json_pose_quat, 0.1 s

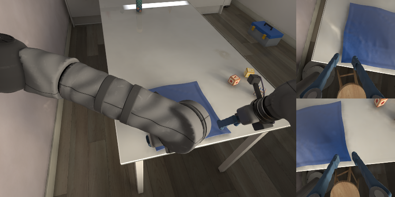R 683 -217 792, 28 25 -93, 63 -77 -2, 44. L 524 -21 793, 30 23 -93, 63 -77 1, 44. Camera 272 -82 1290, 60 25 -76, 41 -91 2
{"right": {"position": [0.683, -0.217, 0.792], "rotation": [0.073, -0.925, -0.329, -0.176], "gripper": 0.044}, "left": {"position": [0.524, -0.021, 0.793], "rotation": [0.058, -0.924, -0.332, -0.183], "gripper": 0.044}}

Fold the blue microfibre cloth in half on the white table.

{"right": {"position": [0.685, -0.221, 0.767], "rotation": [0.072, -0.925, -0.328, -0.177]}, "left": {"position": [0.525, -0.024, 0.768], "rotation": [0.058, -0.923, -0.334, -0.183]}}
